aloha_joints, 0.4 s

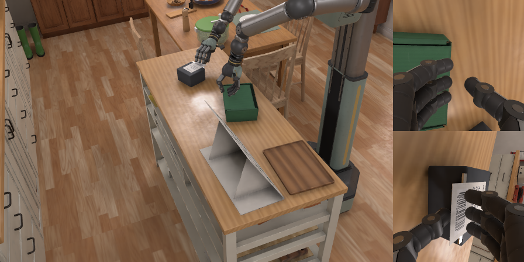R joints 57 70 -109 85 16 15 73, 587 -385 83, 69 49 -53, 43 30 85, 16, tips 0 -18 144, 23 16 146, 0 16 146, -23 16 146. L joints 102 13 -128 86 -46 1 -34, 629 63 168, 25 -8 -96, 91 -31 27, 14, tips 0 17 145, 23 -15 147, 0 -15 146, -23 -15 146. Torso joints 925. Base. Camera 1268 1581 1259, -23 -74 -63, -93 35 -7
[1.789, 0.233, -2.239, 1.504, -0.809, 0.023, -0.599, 0.11, 0.000, 0.017, 0.145, 0.023, -0.015, 0.147, 0.000, -0.015, 0.146, -0.023, -0.015, 0.146, 0.992, 1.223, -1.899, 1.476, 0.274, 0.255, 1.266, 0.12, 0.000, -0.018, 0.144, 0.023, 0.016, 0.146, 0.000, 0.016, 0.146, -0.023, 0.016, 0.146, 0.925, 0.000, 0.000, 0.000]

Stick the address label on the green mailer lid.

[1.788, 0.233, -2.239, 1.503, -0.808, 0.024, -0.600, 0.11, 0.000, 0.016, 0.145, 0.023, -0.015, 0.147, 0.000, -0.016, 0.147, -0.023, -0.016, 0.146, 0.992, 1.223, -1.899, 1.476, 0.274, 0.255, 1.265, 0.07, 0.000, -0.014, 0.144, 0.023, 0.013, 0.146, 0.000, 0.011, 0.146, -0.023, 0.012, 0.146, 0.925, 0.000, 0.000, 0.000]
